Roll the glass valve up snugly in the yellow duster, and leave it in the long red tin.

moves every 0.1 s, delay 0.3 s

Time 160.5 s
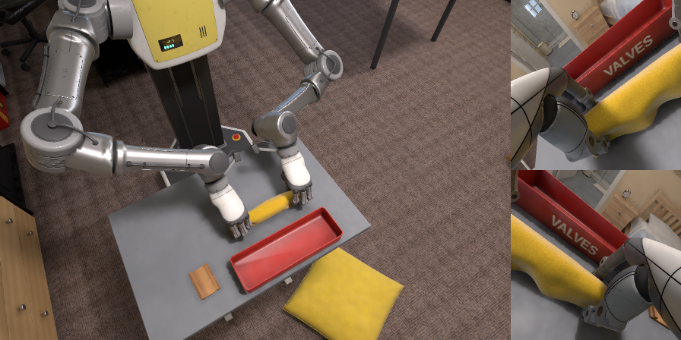C558 R480718342505600493552491415019t515531634i525567636m507565636r489566632e394620347 L520718363504600492457509590019t515470634i525435636m506433635r489433631e549683468

Rt501505500i500494500m500494500r500494500 Lt501495500i500507499m500505500r500505500
Rt501505500i500494500m500494500r500494499 Lt501495500i500508498m500506500r500505500
Rt501505500i500493499m500494499r500494499 Lt501495500m500506500r500505500
Rt501506500i499493498 Lt501494500m500506500r500505500
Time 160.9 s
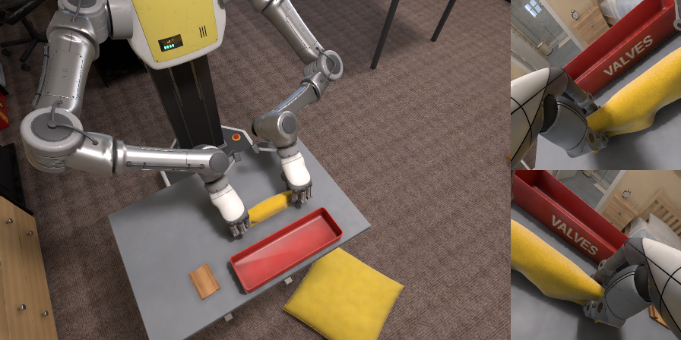C558 R480718342505600493552491415006t516537634i525560636m507557636r489558632e394620347 L520718363504600492457509590007t516464634i525442637m506440636r489439631e549683468

Rt501507499r500498500 Lt501493499i499503499m500506499r500505500
Rt501511497i498494498m499495498 Lt501492498i498505498m500503498r500504500
Rt502519493i497490496m499492496 Lt502483495i497509497m500506497
Rt503525490i496486494m499490495 Lt503476492i496513495m499507496
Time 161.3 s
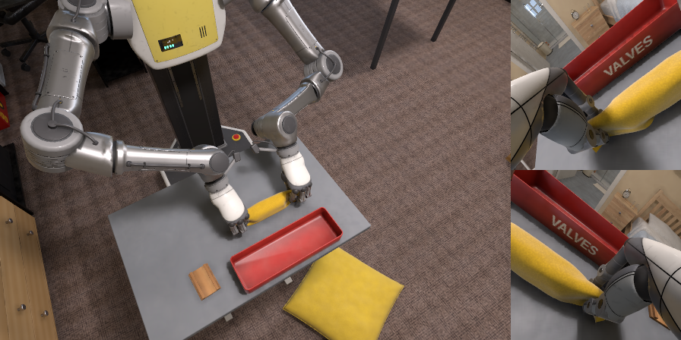C558 R480718342505600493552491415001t516538636i526554636m507554637r489552631e394620347 L520718363504600492457509590001t516463636i526446636m507445637r489445631e549683468

Rt503524491 Lt503475491i496514494m499508496
Rt503524491 Lt503475491
Rt503524491 Lt503476491
Rt503524491 Lt503476491
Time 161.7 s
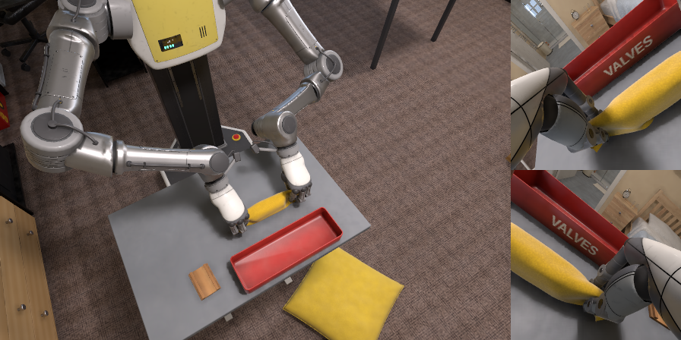C558 R480718342505600493552491415000t517539635i525554636m507555637r489552631e394620347 L520718363504600492457509590000t516461635i526446636m507445637r489448631e549683468

Rt503524491 Lt503476491
R499498500t503524491 L500498501t503476491
R500495500t503524491 L500495501t503476491
R500489500t503524491 L500489500t503476491
R500482500t503524491 L500482499t503476491
R501475498t503524491 L501475498t503476491
R502470494t503524491 L503469495t503476491
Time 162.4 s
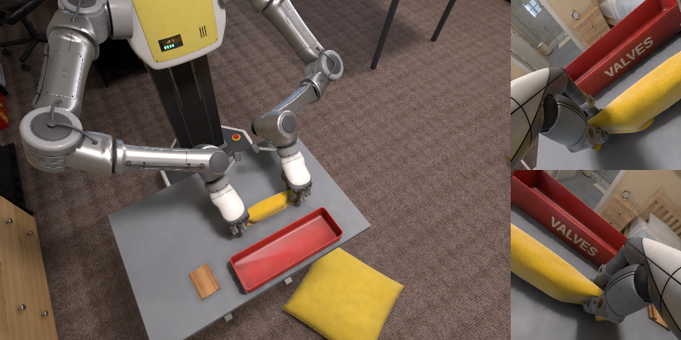C558 R480717342505600493552491415000t517539635i525554636m507554637r489552631e394620347 L520717363504600492457509590000t517461635i527447636m507445637r489448631e549683468

R504467492t503524491 L504467492t503476491e508482484
R504467491t503524491 L504467491t503476491
R504472492t503524491 L504472492t503476491
R502480494t503524491 L503480494t503476491
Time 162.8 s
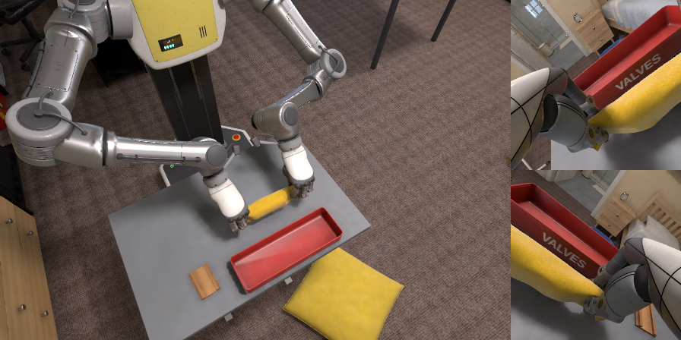C558 R481706340505600492552491415000t517539635i525554636m507554637r489552631e393613347 L521706361504600492457509590000t517461635i527447636m507445637r489448631e551680464

R501488497t503524491 L502488497t503476491
R500494499t503524491 Lt503476491
Rt503524491 Lt503476491
Rt503524491 Lt503476491
